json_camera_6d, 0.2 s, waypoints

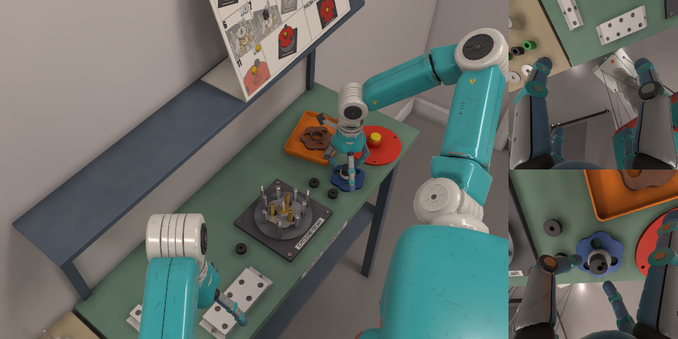R 239 -17 1340, 6 64 76, 100 -6 -2, 43, tips 0 -28 123, 96 0 109, 0 28 123, -96 0 108. L -89 228 830, 5 64 77, 27 -75 61, 126, tips 0 73 123, 73 0 123, 0 -73 123, -73 0 123. Camera 1100, -5 -64 -77
{"right": {"position": [0.239, -0.017, 1.340], "rotation": [-0.038, -0.764, 0.645, 0.998, -0.065, -0.018], "gripper": 0.043, "thumb": [0.000, -0.028, 0.123], "index": [0.096, 0.000, 0.109], "middle": [0.000, 0.028, 0.123], "ring": [-0.096, 0.000, 0.108]}, "left": {"position": [-0.089, 0.228, 0.830], "rotation": [-0.963, -0.170, 0.211, 0.265, -0.749, 0.608], "gripper": 0.126, "thumb": [0.000, 0.073, 0.123], "index": [0.073, 0.000, 0.123], "middle": [0.000, -0.073, 0.123], "ring": [-0.073, 0.000, 0.123]}}

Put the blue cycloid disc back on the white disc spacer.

{"right": {"position": [0.249, -0.016, 1.349], "rotation": [-0.006, -0.764, 0.645, 0.998, -0.040, -0.039], "gripper": 0.043, "thumb": [0.000, -0.028, 0.123], "index": [0.096, 0.000, 0.109], "middle": [0.000, 0.028, 0.123], "ring": [-0.096, 0.000, 0.109]}, "left": {"position": [-0.090, 0.228, 0.831], "rotation": [-0.962, -0.170, 0.211, 0.266, -0.749, 0.608], "gripper": 0.126, "thumb": [0.000, 0.073, 0.123], "index": [0.073, 0.000, 0.123], "middle": [0.000, -0.073, 0.123], "ring": [-0.073, 0.000, 0.123]}}
